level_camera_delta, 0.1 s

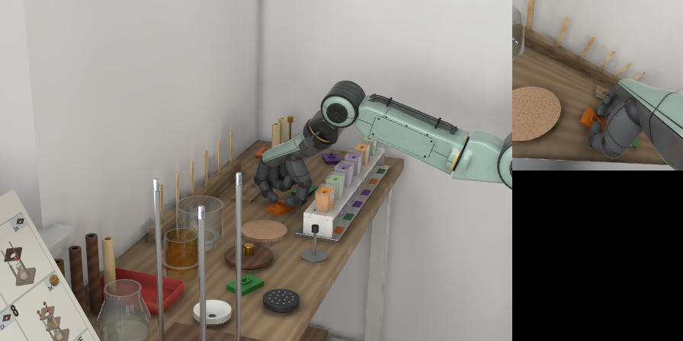R 61 670 1581, 0 100 0, -76 0 65, 7, tips 23 38 128, 24 76 131, 8 52 90, -13 48 80. Base. Camera 681, 0 35 94, 100 -1 0

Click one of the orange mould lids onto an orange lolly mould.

R500505500500500500499t500500500i500500499m500500499r500500500 B500500500
